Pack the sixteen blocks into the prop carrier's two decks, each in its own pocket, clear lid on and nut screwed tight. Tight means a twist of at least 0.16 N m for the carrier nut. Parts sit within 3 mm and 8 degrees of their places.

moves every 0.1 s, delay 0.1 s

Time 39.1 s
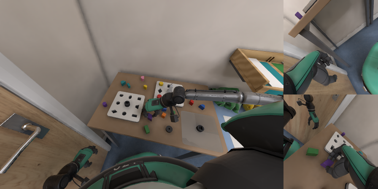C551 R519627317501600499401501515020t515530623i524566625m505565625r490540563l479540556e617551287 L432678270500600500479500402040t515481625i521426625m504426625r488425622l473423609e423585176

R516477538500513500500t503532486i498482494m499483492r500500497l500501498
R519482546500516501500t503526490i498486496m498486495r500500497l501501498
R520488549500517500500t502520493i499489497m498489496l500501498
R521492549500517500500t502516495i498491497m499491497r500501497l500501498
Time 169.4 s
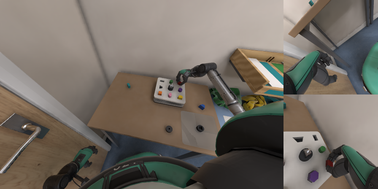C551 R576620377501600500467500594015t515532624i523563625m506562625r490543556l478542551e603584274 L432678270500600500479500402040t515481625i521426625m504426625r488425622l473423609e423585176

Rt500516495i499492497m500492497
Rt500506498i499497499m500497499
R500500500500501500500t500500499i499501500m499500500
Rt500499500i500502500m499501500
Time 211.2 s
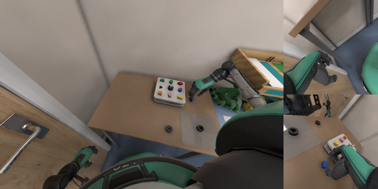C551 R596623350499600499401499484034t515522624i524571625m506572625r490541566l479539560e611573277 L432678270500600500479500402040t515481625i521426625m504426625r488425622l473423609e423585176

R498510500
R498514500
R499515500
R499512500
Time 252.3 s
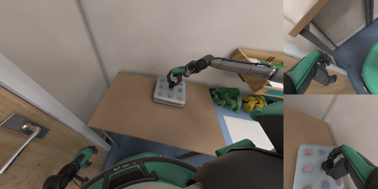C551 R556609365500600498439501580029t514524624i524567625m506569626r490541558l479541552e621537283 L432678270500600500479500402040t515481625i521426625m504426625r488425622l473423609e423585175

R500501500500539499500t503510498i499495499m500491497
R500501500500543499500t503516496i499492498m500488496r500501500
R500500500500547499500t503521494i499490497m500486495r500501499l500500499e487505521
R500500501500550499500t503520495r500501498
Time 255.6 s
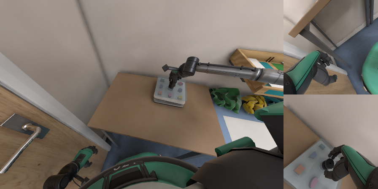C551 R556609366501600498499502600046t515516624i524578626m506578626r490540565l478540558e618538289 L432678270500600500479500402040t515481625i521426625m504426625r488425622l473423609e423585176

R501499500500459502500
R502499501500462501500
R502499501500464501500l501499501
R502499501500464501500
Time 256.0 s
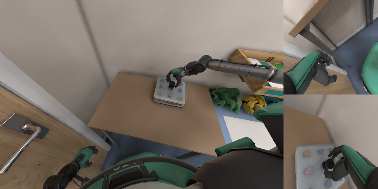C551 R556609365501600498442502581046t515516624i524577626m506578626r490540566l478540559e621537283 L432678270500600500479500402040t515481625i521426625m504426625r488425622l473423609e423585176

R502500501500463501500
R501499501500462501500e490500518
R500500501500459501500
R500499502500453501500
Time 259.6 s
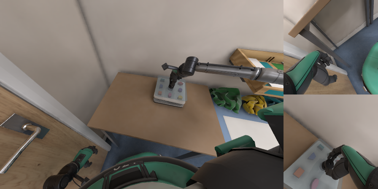C551 R556609366499600499525501597028t515525624i524567625m506569626r490542558l478541553e618538290 L432678270500600500479500402040t515481625i521426625m504426625r488425622l473423609e423585176

R500500500499552499500t502524493r500501498e468505536
R500500500499552499500t502521494i498489497m500487495
R500500500499552498500t501517496i499492498m499489497l500501499
R500500500499552498500t501513497i499494498m499491497
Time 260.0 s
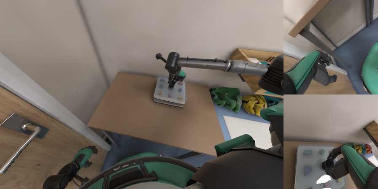C551 R556608367499600500585501552027t516525624i524566625m507568626r490543556l478541551e606540304 L432677270500600500479500402040t515481625i521426625m504426625r488425622l473423609e423585175

R500500499499552499500t501510498i499495499m499492498e467508521
R500500499499547500500t501508498i499497499m500493498
R500500499499538499500t500507499m500494498
R500500499499523499500t500506499
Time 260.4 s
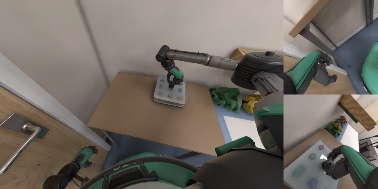C551 R557608367500600500599500483028t516524624i524567625m506569626r490543556l478542551e592544313 L432678270500600500479500402040t515481625i521426625m504426625r488425622l473423609e423585175

Rt500509498i499495499m500492497
Rt501513497i499494499m500491497
Rt501514497i499493499m500490497
Rt500512497i499494498m500492497
Rt500504499i500498499m500497499
R499500500500498500500t500499500i500501500m500501500
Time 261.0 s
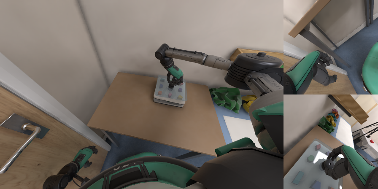C551 R557608367501600499595499470028t516524624i524566625m506568626r490543556l478542551e589546314 L432678270500600500479500402040t515481625i521426625m504426625r488425622l473423609e423585176

R499500500500495500500t500498500i500502500m500501500
R499500500500491500500t500498500i500502500m500502500
R499500500500482500500t500497500i500502500m500502500
R499500500500472500500t500495500i500506500m500506500r500500501l500500501
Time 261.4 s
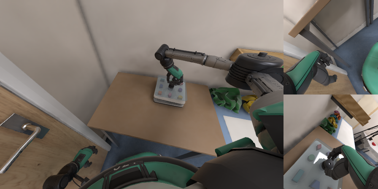C551 R557609367501600499597499477032t516522624i525569625m506571626r490543556l478542551e590545314 L432678270500600500479500402040t515481625i521426625m504426625r488425622l473423609e423585176

R500500500500461501500t499495500i499508500m500507499r500498503l501498503e523489488
R500499499500452501500m500505499r500499503l501498506
R500499498500448500500r500498506l500499503
R499500498500447500500r500500504l501498503
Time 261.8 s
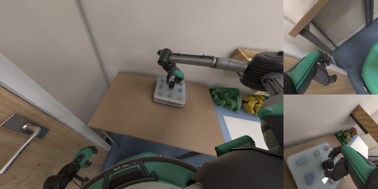C551 R556609367500600499595500532044t515517624i524577625m506577625r490542559l478540554e599542309 L432678270500600500479500402040t515481625i521426625m504426625r488425622l473423609e423585176

R499500499500447501500r500500504l501498503
R500500499501447501500r500500502l501499503
R501500499501447501500r500500502
R501499499500447501500r500500502l500500501
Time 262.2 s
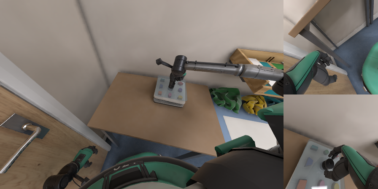C551 R556609366500600499544501590046t515517624i524578625m506578625r490541564l479538558e613539296 L432678270500600500479500402040t515481625i521426625m504426625r488425622l473423609e423585176

R501499499500451501500l500500501
R501499500501456501500r500499501
R501499500501460501500
R502499501500463501500
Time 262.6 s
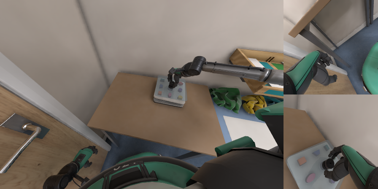C551 R556609366501600498472502596046t515516624i524578625m506578625r490541566l478539559e621537285 L432678270500600500479500402040t515481625i521426625m504426625r488425622l473423609e423585176

R502500501500465501500
R501500501500465502500
R501499501500464501500e494498512
R501499501500463501500
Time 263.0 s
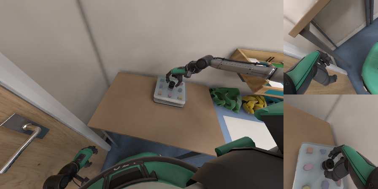C551 R556609365501600499426502567046t515516624i524578625m506578625r490540566l478539559e621537285 L432678270500600500479500402040t515481625i521426625m504426625r488425622l473423609e423585176

R501498502500459501500
R501500500499452500500
R500500500500448500500
R500500501500447500500
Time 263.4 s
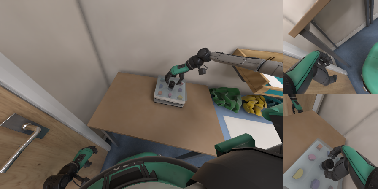C551 R557609365500600499401501511046t515516624i524578625m506578625r490540566l478539559e615538294 L432678270500600500479500402040t515481625i521426625m504426625r488425622l473423609e423585176

R500500501499450500500
R500500500499456500500e464503530
R501500500500469499500
R501499500500485499500
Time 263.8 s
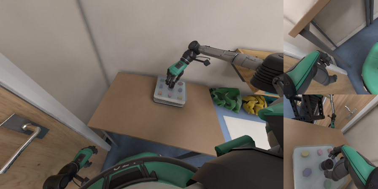C551 R557609365499600499419498442046t515516624i524578625m506578625r490540566l478539559e601541308 L432678270500600500479500402040t515481625i521426625m504426625r488425622l473423609e423585175

hold
hold
hold
R500500500500501499500t500505500i500494500m500495500
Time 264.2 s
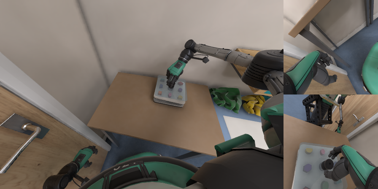C551 R557608366499600499427499432046t515516624i524578625m506578625r490540566l478539559e597541310 L432678270500600500479500402040t515481625i521426625m504426625r488425622l473423609e423585176

R500500500500502499500i500490500m500490500
R500500500500504500500i500495500m500495500
R500500500500505500500t500504500i500495500m500495500
R500500500500509500500m500497500
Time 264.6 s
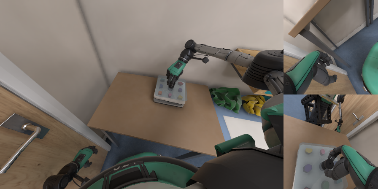C551 R557609366500600499425499434034t515521624i524570625m506571625r490540566l478539559e598541310 L432678270500600500479500402040t515481625i521426625m504426625r488425622l473423609e423585176

R500500499500514500500t500503500
R500500499500523500500t501507499i500496499m500497499
R500499500500533500500t502524493i499489497m499489496r500500498l501501498
R500499500500543500500t504538485i498482494m499482492r500500497
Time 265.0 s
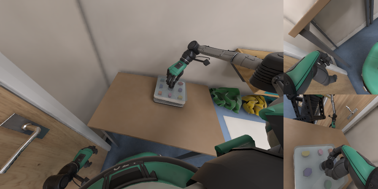C551 R557609365500600498412500452031t515523624i524568625m506569625r490540566l478539559e603541306 L432678270500600500479500402040t515481625i521426625m504426625r488425622l473423609e423585176

R500499500501549500500i497482494m499481492l501501497e532491468
R500499500501550500500t504534487i497482494r500500497
R499499500501549501500t503529490i497484495m500483494r500500497l500500498
R500499500501544501500t502523493i498487497m500486496l500500498
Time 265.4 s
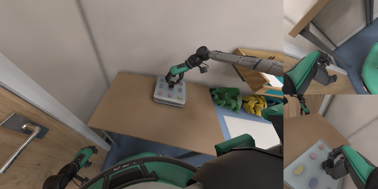C551 R556609365501600498402501518026t515526624i524566625m506569625r490540563l479540556e616538293 L432677270500600500479500402040t515481625i521426625m504426625r488425622l473423609e423585176

R500499500500539500500t501518495i499491498m500489497r500500497l500500498
R500500500500536500500t501512497i499493498m500492497l500501498
R500500500500536500500t501508499i499495499m500493498r500501497l500501498
R500500500500536499500t501506499i499497499m500495498l500501498
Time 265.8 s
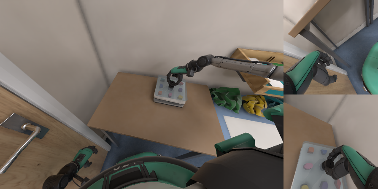C551 R556609365500600498430501571028t515525624i524566625m506569626r490540559l479540554e621536284 L432677270500600500479500402040t515481625i521426625m504426625r488425622l473423609e423585175

R500500500500536499500t502505499
R500500500500540499500t502505499i499497499r500502499
R500500500500544499500t502507499i499496499m500493498r500501500e490500517
R500500500500548499500t502512497i499493498m499491497
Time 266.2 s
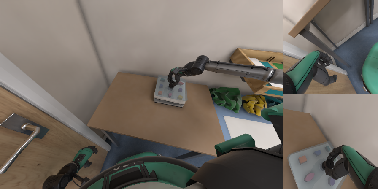C551 R556609366499600498479502598029t515524624i524567625m507570625r490541557l478541552e621537285 L432677270500600500479500402040t515481625i521426625m504426625r488425622l473423609e423585175

R500500501500550498500t503518495i499490497m499487496
R501500501500552498500r499501499
R501500501500552498500l500501499e468506536
R501500500499552499500t501518495
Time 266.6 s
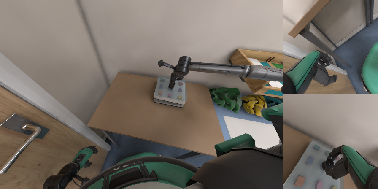C551 R556609367499600500550501587027t516525624i524566625m506569625r490542557l478541552e613539297 L432678270500600500479500402040t515481625i521426625m504426625r488425622l473423609e423585176

R501500500499552499500i498491498m500489496
R501500500499552499500r500500499e464508527
R501500500498552499500
R500500499498547499500t501516496i499492498m500490497
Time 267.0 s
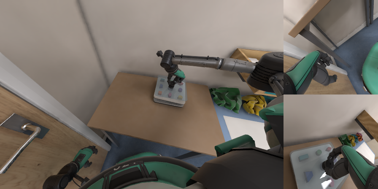C551 R557609367499600501596501528027t516525624i524566625m506569625r489543556l478542551e599541309 L432678270500600500479500402040t515481625i521426625m504426625r488425622l473423609e423585175

R500500499499540499500t501515496i499493498
R500500499499525499500t500514497m500491497
Rt500513497i499494499
R499500499500501500500t500511498i499495499m500492498
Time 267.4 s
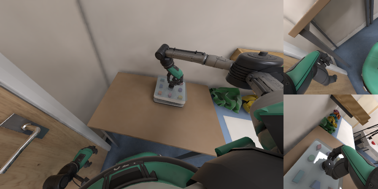C551 R557609367500600499596499471028t516525624i524566625m506569625r490543556l478542551e589545314 L432677270500600500479500402040t515481625i521426625m504426625r488425622l473423609e423585175

Rt500512497i499494499m500492497
Rt500510498i499495499m500493498
R499500499500499500500t500504499i499498499m500497499
R499500499500498500500t500499500i500501500m499500500
R499500499500495500500i500501500m500501500
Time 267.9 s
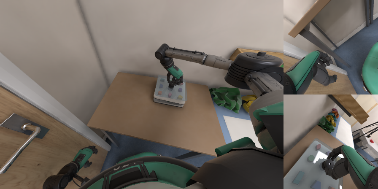C551 R557609367500600499595499470028t516524624i524567625m507569626r490543556l478542551e589545314 L432677270500600500479500402040t515481625i521426625m504426625r488425622l473423609e423585175

R499500499500491500500t500498500i500501500m500501500
R500500500500482500500t500498500i500502500m500502500e508493497
R499500500500473500500t500495500i500505500m500504500r500500501
R499499500500462500500t499494500i499509499m500507499r500498503l500500503
